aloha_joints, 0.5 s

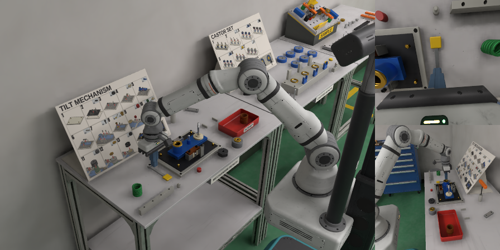R joints -35 38 83 0 59 38, 560 355 35, 1 0 -100, 6 100 0, 0. Torso joints 404. Camera -320 1263 1081, 51 -64 -57, -78 -62 0
[-0.617, 0.660, 1.452, 0.001, 1.023, 0.672, 0.00, 0.404]

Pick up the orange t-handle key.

[-0.496, 0.578, 1.387, -0.006, 1.174, 0.198, 0.16, 0.404]
